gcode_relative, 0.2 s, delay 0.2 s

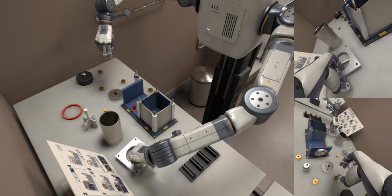R 458 -378 1098, 0 0 -100, 75 66 0, 28, tips 15 25 124, 23 69 125, 6 68 125, -10 41 66, -21 39 59. L 658 85 903, 0 4 -100, -11 99 4, 17, tips 17 -24 106, 17 -70 107, 6 -43 74, -10 -40 66, -21 -39 60. Base. Camera 907 404 1678, -46 -53 -71, -73 68 -3

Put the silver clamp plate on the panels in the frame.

T1 G91 G1 X0.0 Y0.0 Z0.0 A0.0 B0.0 C0.0 S28.4
T2 G91 G1 X-0.1 Y0.5 Z-3.2 A0.0 B0.0 C0.0 S17.7
